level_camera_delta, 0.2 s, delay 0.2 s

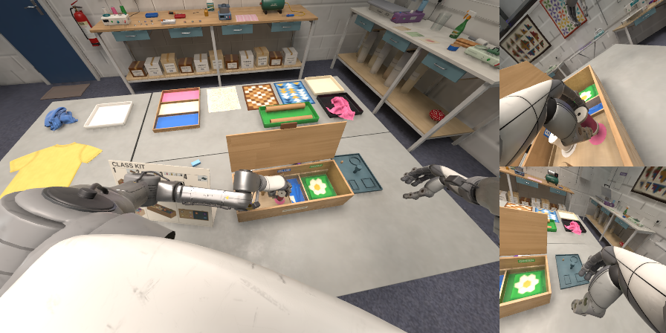R 517 485 261, -22 97 13, 50 0 87, 49, tips 13 18 134, 25 83 135, 7 84 135, -11 84 131. L 138 689 332, 26 96 4, -92 27 -29, 28, tips 15 -29 134, 26 -73 135, 7 -73 135, -11 -68 131. Base. Head 20 54. Camera 801, 0 82 58, 100 0 0

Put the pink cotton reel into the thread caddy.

R500500500500500500499t500500500m500500500r500500500 L500508500500500500485t497488497i498507498m501504499r500499500 B500500500
